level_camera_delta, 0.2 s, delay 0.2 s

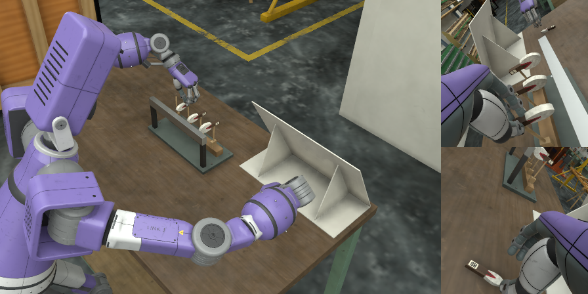R 164 1108 945, -1 100 2, -39 -2 92, 37, tips 15 21 124, 24 73 125, 6 73 125, -10 40 66. L -101 1012 1377, 10 100 -2, -82 9 57, 4, tips 14 -36 124, 26 -54 125, 5 -57 125, -10 -43 56. Base. Camera 1173, 1 67 75, 100 -2 0

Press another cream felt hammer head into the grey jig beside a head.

R500500500500500500501t500501500i500499500m500500500r500500499 L502502501500500500496t508470486i494516492m500513493r500500500 B500500500
